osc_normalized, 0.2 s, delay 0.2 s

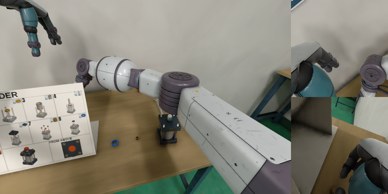R 743 325 892, -21 -1 -98, -5 100 0, 10, tips 24 37 133, 26 79 135, 8 54 93. L 742 306 1233, 0 0 -100, -100 0 0, 119, tips 21 14 152, 30 -130 154, 6 -130 154. Base. Camera 234 -8 1363, 79 -7 -61, -9 -100 0

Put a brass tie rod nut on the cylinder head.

[0.000, -0.001, -0.091, 0.000, 0.000, 0.000, 0.84, 0.000, 0.000, 0.000, 0.000, 0.000, 0.000, 0.000, 0.000, 0.000, 0.000, 0.000, 0.000, 0.000, 0.000, 0.000, -1.00, 0.000, 0.000, 0.000, 0.000, 0.000, 0.000, 0.000, 0.000, 0.000, 0.000, 0.000, 0.000]
